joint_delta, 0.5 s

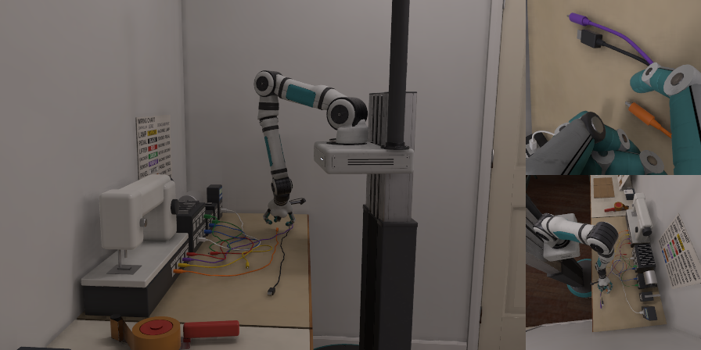R joints 36 65 129 43 -52 -122, 286 -334 46, 1 -67 -74, 68 55 -49, 42, tips 0 25 113, 37 -12 146, -16 -18 81, -22 31 147, -27 -9 147. Torso joints 814. Base. Camera 384 1657 561, -1 -99 -15, -100 1 0

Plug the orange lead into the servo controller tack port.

R426499486627536441501t500504493i500500500m504502512r500500500l500500500 B500500500
